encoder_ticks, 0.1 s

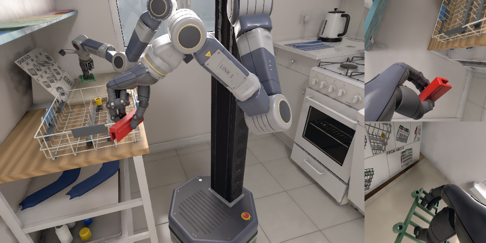R joints 50 45 23 58 -38 -70 36, 302 -748 930, -1 -1 -100, -24 -97 1, 42, tips 15 19 124, 24 76 125, 6 76 125, -10 42 56, -22 42 51. L joints 54 39 -49 115 56 -89 -42, 479 189 1079, 35 8 -93, -48 87 -11, 15, tips 16 -30 124, 24 -59 126, 6 -61 125, -10 -43 56, -22 -41 51. Torso joints 668. Base. Camera 648 627 1328, -52 -69 -50, -78 62 -6
2613,2563,2311,2708,1616,1256,2461,42,15,19,124,24,76,125,6,76,125,-10,42,56,-22,42,51,2660,2491,1488,3351,2680,1040,1575,15,16,-30,124,24,-59,126,6,-61,125,-10,-43,56,-22,-41,51,668,0,0,2048

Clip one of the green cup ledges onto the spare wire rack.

2552,2541,2304,2778,1597,1186,2502,27,16,34,121,23,68,124,6,69,123,-11,42,57,-21,42,51,2660,2491,1488,3351,2680,1040,1575,0,18,-52,117,21,-45,121,6,-52,121,-10,-43,56,-21,-41,52,668,0,0,2048
